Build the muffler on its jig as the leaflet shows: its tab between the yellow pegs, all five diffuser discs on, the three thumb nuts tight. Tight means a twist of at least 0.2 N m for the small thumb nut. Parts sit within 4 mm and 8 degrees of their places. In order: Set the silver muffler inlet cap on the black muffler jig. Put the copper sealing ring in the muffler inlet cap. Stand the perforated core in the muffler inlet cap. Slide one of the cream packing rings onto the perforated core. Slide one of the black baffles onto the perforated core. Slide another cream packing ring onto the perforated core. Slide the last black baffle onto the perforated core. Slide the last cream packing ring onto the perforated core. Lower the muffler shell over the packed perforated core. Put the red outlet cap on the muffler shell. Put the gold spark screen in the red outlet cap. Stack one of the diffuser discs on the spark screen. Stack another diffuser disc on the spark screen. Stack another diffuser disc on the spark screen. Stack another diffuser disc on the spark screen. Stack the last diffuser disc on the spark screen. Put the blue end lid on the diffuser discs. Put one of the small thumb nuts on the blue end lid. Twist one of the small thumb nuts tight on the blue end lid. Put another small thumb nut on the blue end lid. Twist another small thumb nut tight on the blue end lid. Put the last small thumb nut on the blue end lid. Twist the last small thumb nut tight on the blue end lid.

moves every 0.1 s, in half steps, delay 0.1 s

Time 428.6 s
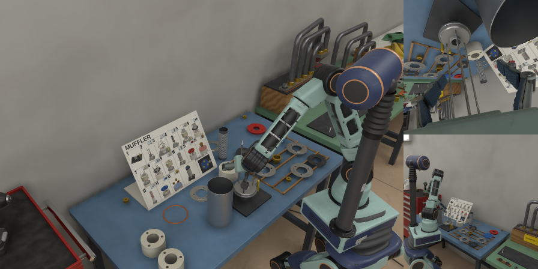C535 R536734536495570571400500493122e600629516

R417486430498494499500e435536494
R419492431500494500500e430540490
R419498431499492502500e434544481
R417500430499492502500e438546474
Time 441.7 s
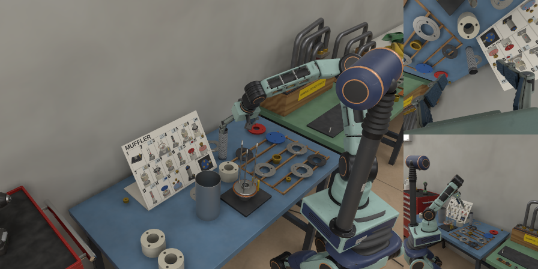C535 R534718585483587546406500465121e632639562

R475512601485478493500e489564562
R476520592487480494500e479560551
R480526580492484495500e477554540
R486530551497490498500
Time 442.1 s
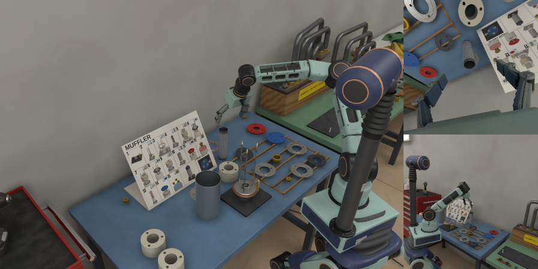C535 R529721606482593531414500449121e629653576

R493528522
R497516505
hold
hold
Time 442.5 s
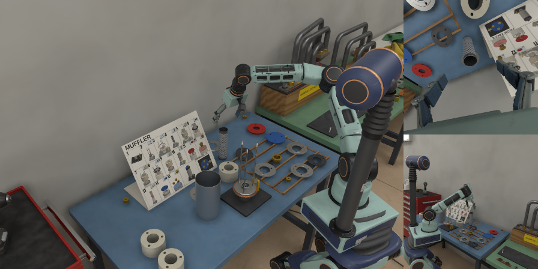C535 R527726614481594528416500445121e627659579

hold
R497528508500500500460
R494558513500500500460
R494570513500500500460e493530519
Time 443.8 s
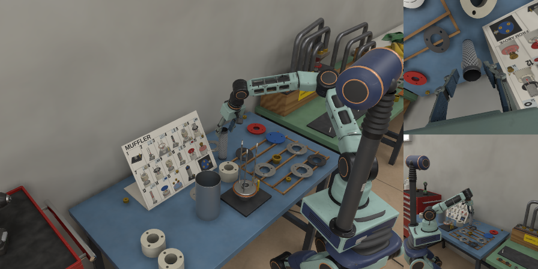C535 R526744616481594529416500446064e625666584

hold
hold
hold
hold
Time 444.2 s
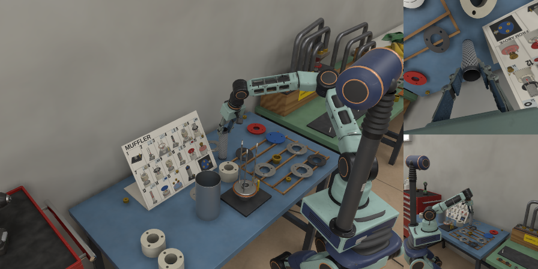C535 R526744616481594529416500446043e625666583

R501482498500500500495
R502454497
R504424491500494500500e510474485
R504406483500486500500e517474485
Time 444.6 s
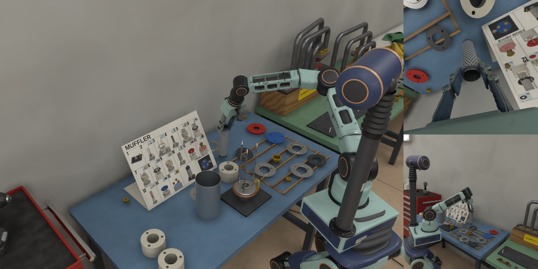C535 R526738615481594528417500445043e625664582

R506400475500478500500e523472484
R509400468500472500500e525470483
R512404463500470500500e528472482
R512408455500468500500e525474483
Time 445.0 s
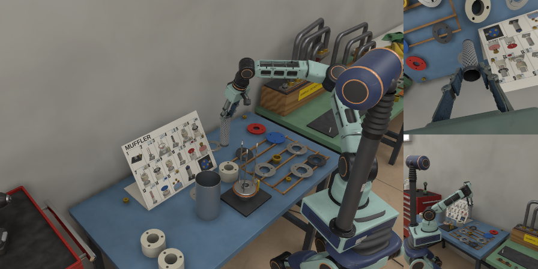C535 R528716609476594524428500431043e630657579

R514414449500466500500e524480485
R516416446500466500500e523482486
R517422444500466500500e518484488
R517424440501464498500e515484488
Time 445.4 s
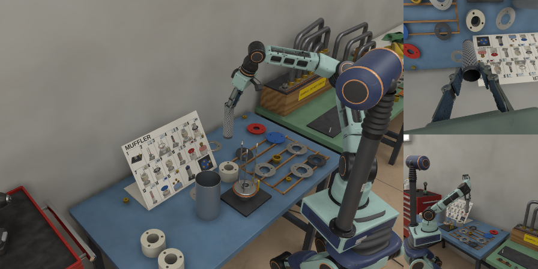C535 R531697598471594518448500415043e636653575

R518428435501464498500e512486489
R520430432500464500500e512488489
R519436429500466500500e509490489
R521438428498466499500
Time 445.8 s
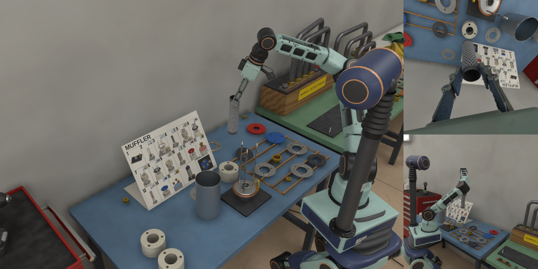C535 R535681584467594510473501404043e639649573

R522440421498464499500
R524444418500466500500
R526450415500468500500
R527456410498468499500e511476476
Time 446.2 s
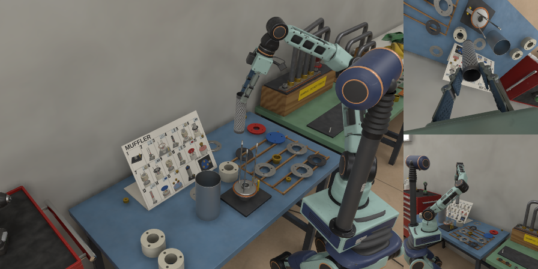C535 R541668566466594501499501400043e641646570

R526464412498470499500e511478476
R524476418500476500500e515478474
R518490435500482500500e519482474
R512502460498490499500e513492487
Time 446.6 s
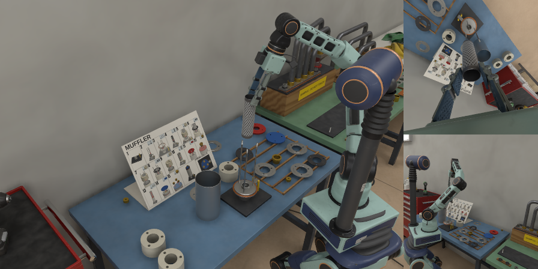C535 R546662548466594494519501402043e643642564

R506512483498496499500
R502514497
R500508500
hold
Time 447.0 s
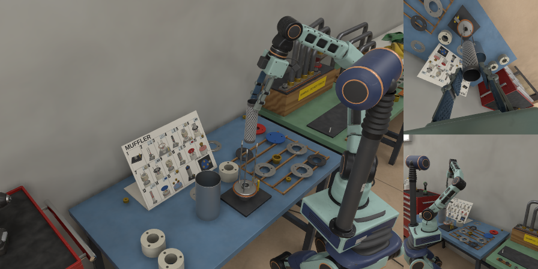C535 R547664544467594493522500403043e646641563

hold
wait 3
R497526501501500498500
R494556498502500497500
R496576500
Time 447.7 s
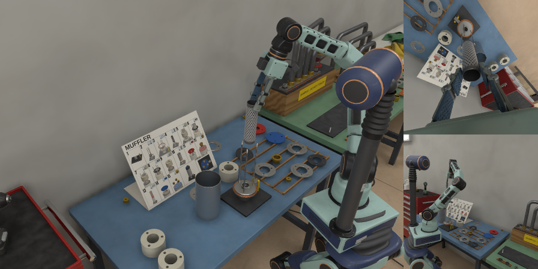C535 R547666544468594493522500402043e646641564

R500586500
R501592503e519530529
R502590501
R500584500
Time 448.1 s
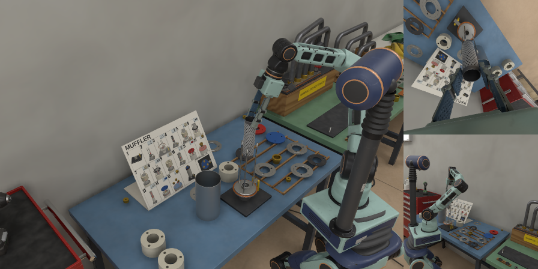C535 R546685544468595494522501402043e650646568

R502572501
R502554501
R502542501
R501530498
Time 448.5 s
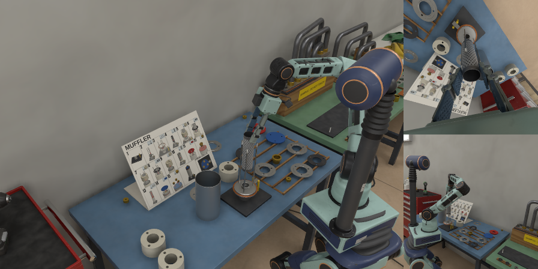C535 R546701544468595493522501402043e652650571

R500518500
R500508500
hold
hold
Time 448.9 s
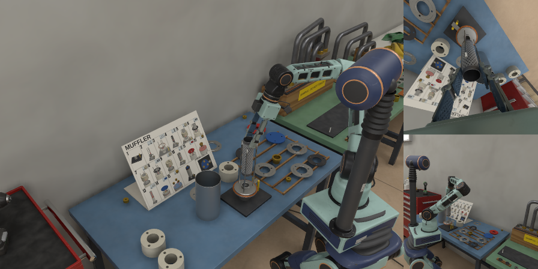C535 R546706544468595493522501402043e652650572

hold
hold
R504530500501500503500e509516513
R508562503500500504500
R509570504
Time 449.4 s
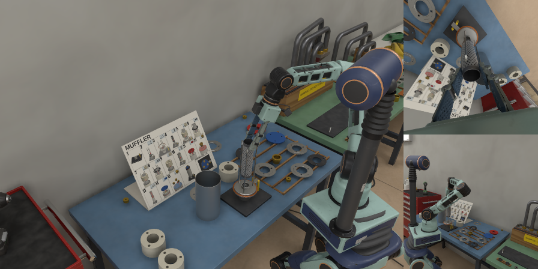C535 R547711544467594494522501402043e653652573

R506562502499500502500
R503542499
R503526499
R503518499
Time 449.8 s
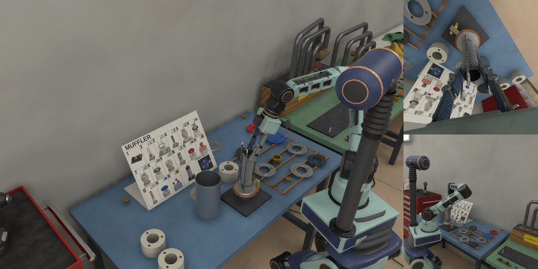C535 R548723545466594493522501402043e655655575

R502516501
R500508500
hold
hold
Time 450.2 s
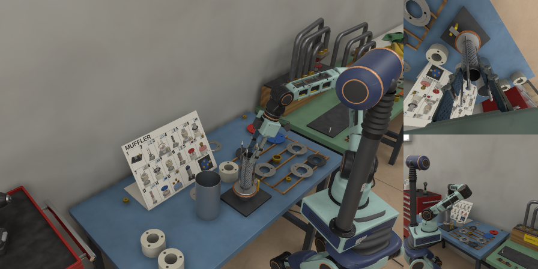C535 R548726545466594493522501402043e655655575

R500500500500498500540
R500500500500498500540
R500498500500500500540
R502492501500500500540
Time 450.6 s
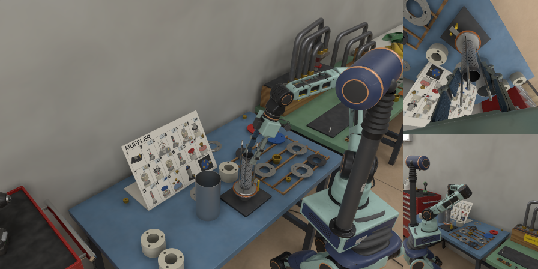C535 R548726544466594493523501403060e655655576

R507468504500500500540
R508438505499502502529e514500497
R499416509499504502500
R480408513498506503500
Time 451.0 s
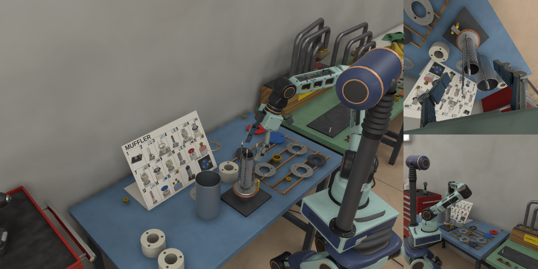C535 R549716545465593493522501402110e657655575

R450418515498508506500
R426440519497510508500
R413482520499510509500e439486499
R412522522499510509500e440498504
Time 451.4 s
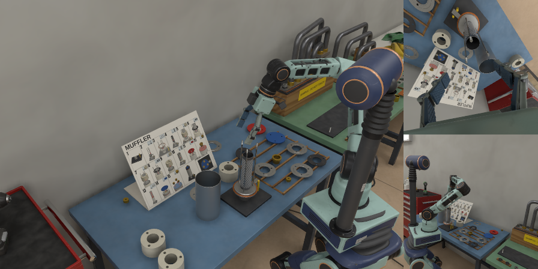C535 R537701549461592494515500401110e651650572

R427552517499510509500e455504507
R446564513501508510500e470508509
R468556508e485508509
R484540506500502504500e493508507
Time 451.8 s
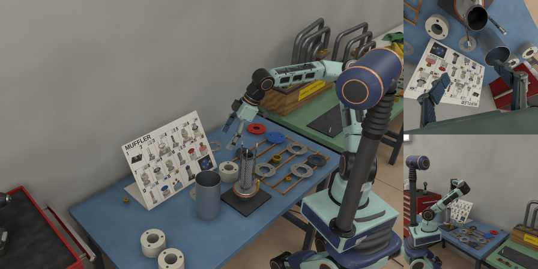C535 R523712553456590496509500400110e640651574

R493522503501502503500e501504503
hold
hold
hold
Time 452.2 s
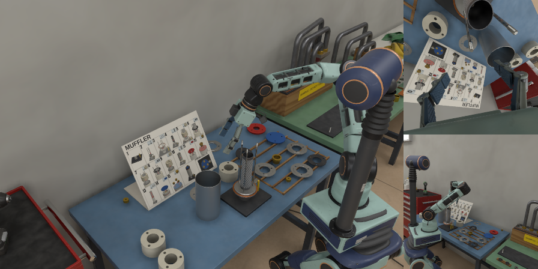C535 R521716553455589497508501400110e639652575

hold
B494501504
B482503512
B469505520
B458506527
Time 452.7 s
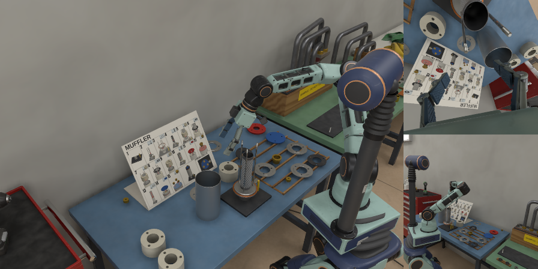C535 R521716549455589496510500400110e638652572

B450507533
B443508539
B439508541
B438508541
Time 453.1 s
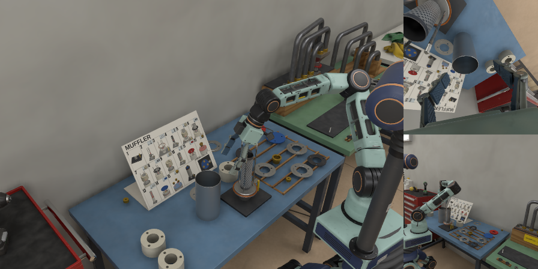C535 R524716516455589491520500402110e638652550

B440508540
B443508538
B449507535
B458506528
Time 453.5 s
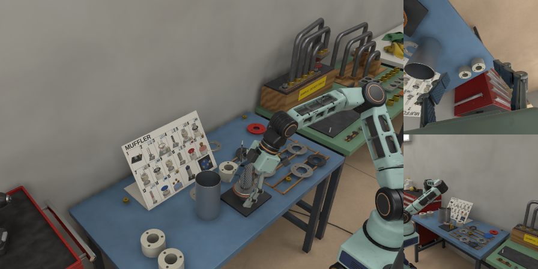C535 R531716476457589486531501405110e641652524

B469505521
B481503513
B492501506
hold
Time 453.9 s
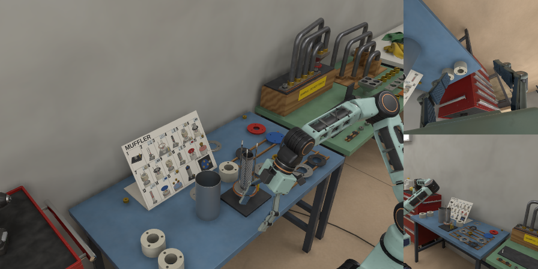C535 R538716454457589484538501407110e643651510

hold
R500500500
hold
hold
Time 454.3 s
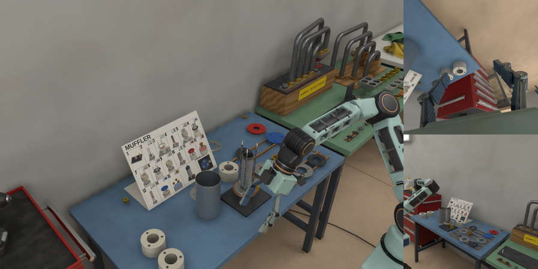C535 R538716454458589483538501408110e643652510

R473518502499504502500
R444536502498506506500
R423546501497508508500
R415548502496512509500e440518490
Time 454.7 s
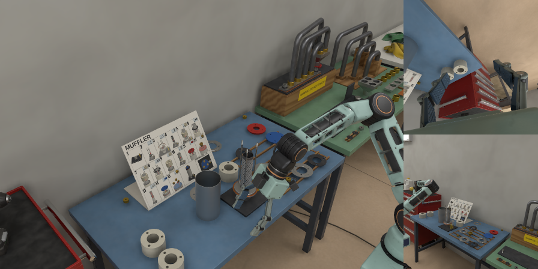C535 R530721454455588484535501406110e639652509

R410552504495514511500e438522489
R410552504497514512500e439522484
R412550503499514513500e440522483
R411552502497516515500
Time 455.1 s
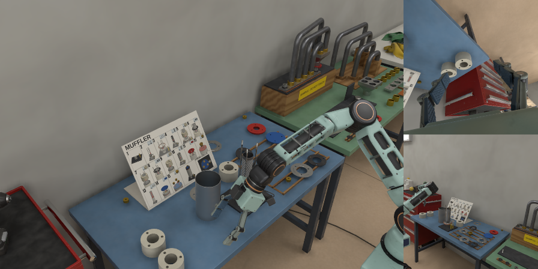C535 R511733455448584486526500403110e625657506

R410552504496516514500
R412554503496514514500
R412556503499514513500e437538472
R416558501499514513500e439544470
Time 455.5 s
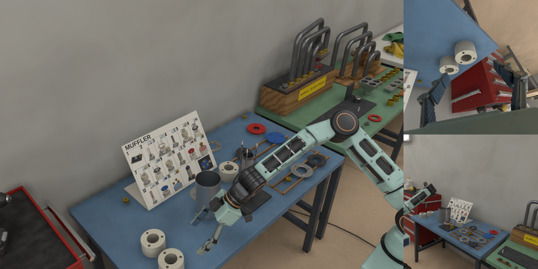C535 R491745455439579490515500401110e611664501

R422558499500512512500e441546469
R433556500500510512500e449544472
R451542499499508509500e464536479
R469526499500506504500
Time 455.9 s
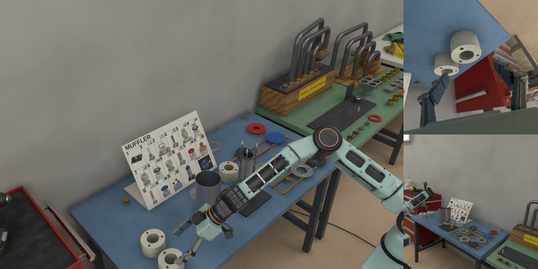C535 R476757455433574495507500400110e598674495

R486512500
hold
hold
hold
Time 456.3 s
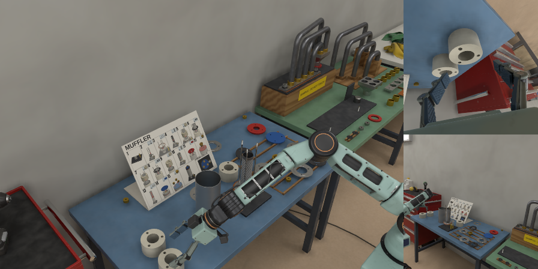C535 R473760455432573496505500400110e595677493

hold
hold
R499500502
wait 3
R493530503
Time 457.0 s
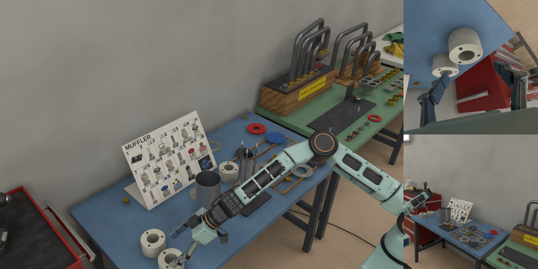C535 R473760456432573496505500400110e595677493

R490558505
R490570505
R493560503501500503500e484538499
R497548501e489532502
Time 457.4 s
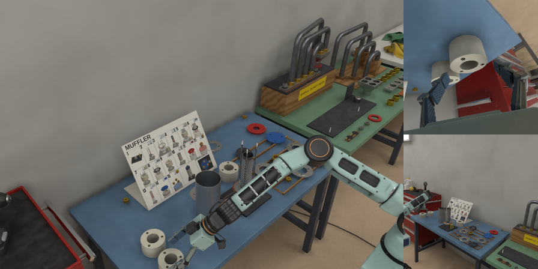C535 R471770456432574496505500400110e592683492

R500534500e493520500
R500514500e497510501
hold
R500500500
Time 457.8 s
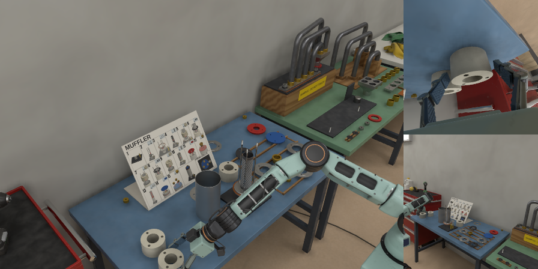C535 R471778456432573496505500400110e590688492

hold
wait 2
R500500500500500500477
hold
hold
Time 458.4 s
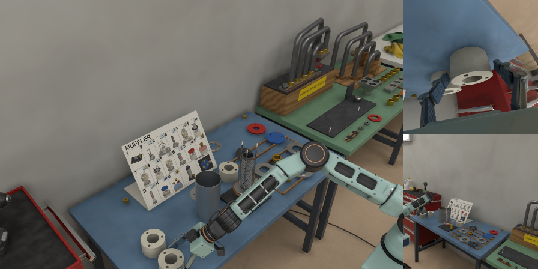C535 R471778456432573497505500400107e590688492

hold
hold
hold
hold
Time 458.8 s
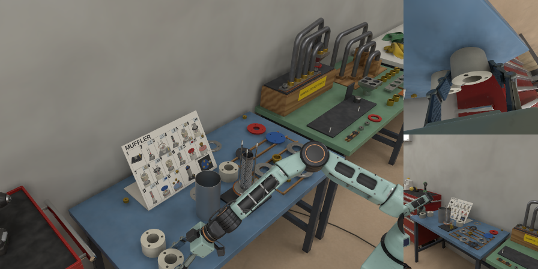C535 R471777456432573497505500400088e590688492

hold
hold
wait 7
R502482504
R508452510
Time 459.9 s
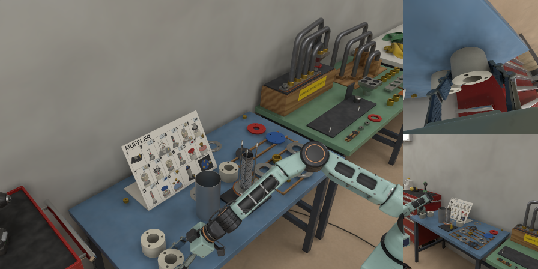C535 R471777456432573497505500400087e590688492

R516422520
R527408532e543442525
R538408541e553442532
R542410549e560442532
